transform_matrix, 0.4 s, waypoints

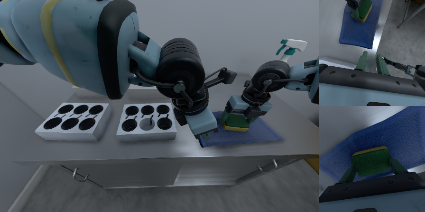R 473 -320 33, 1 -2 -100, -16 -99 1, 86. L 377 -130 127, 6 -46 -89, -99 -10 -1, 27. Camera 207 -2 385, 72 -2 -69, -2 -100 0
right matrix: 0.988 -0.157 0.012 0.473 -0.157 -0.988 -0.015 -0.320 0.014 0.013 -1.000 0.033; gripper: 0.086
left matrix: 0.084 -0.995 0.055 0.377 -0.884 -0.100 -0.457 -0.130 0.460 -0.011 -0.888 0.127; gripper: 0.027

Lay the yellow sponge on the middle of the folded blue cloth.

right matrix: 0.988 -0.154 0.013 0.472 -0.154 -0.988 -0.010 -0.321 0.014 0.008 -1.000 0.032; gripper: 0.110
left matrix: 0.084 -0.995 0.055 0.377 -0.884 -0.100 -0.457 -0.130 0.461 -0.011 -0.887 0.127
